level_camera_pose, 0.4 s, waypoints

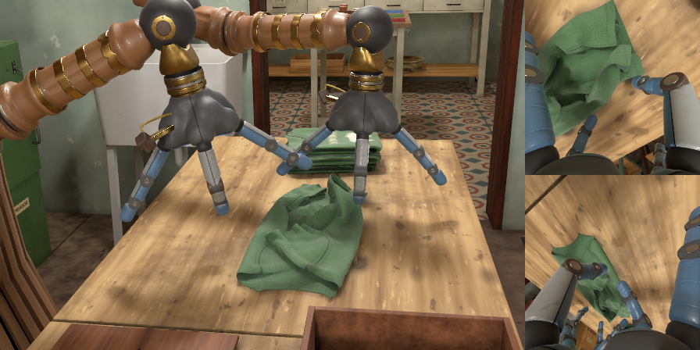R -81 386 975, 20 98 4, -16 -1 99, 33, tips 0 -27 179, 146 0 157, 0 26 179, -146 0 158. L 168 437 1160, -4 100 1, 15 0 99, 99, tips 0 59 179, 146 0 157, 0 -59 179, -146 0 157. Camera 500, -1 34 94, 100 3 0
R480597494520598504484499599033t500500500i500500500m500500500r500500500 L542609540496600501515500599099t500500500i500500500m500500500r500500500

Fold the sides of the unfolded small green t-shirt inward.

Ri499500501r501500500 L542617540494600501518500598111t500507500i500500501m500493500r501500501
